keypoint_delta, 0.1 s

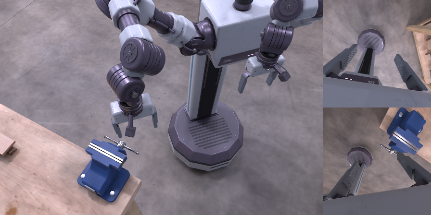R -104 680 371, 0 100 0, -96 0 -28, 104. L 313 722 563, 0 100 0, -96 0 -29, 104. Camera 1803, -3 84 55, 100 4 0

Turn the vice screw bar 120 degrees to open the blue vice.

R500500500 L500498499
